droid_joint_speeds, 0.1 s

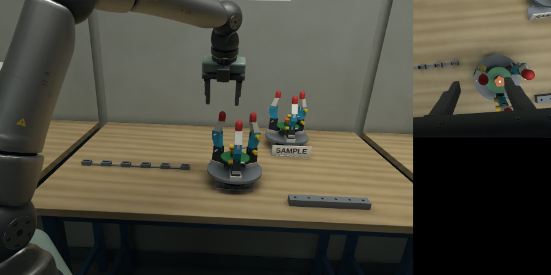R joints -28 24 -33 80 26 69 -52, 616 91 248, 19 19 -96, 69 -72 0, 70. Torso joints 461. Base. Camera 19 -498 465, 63 68 -37, 74 -67 3

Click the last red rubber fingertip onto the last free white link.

[-0.03, -0.11, -0.11, -0.29, -0.44, 0.72, 0.17, 0.34, 0.000, 0.000, 0.000, 0.00]
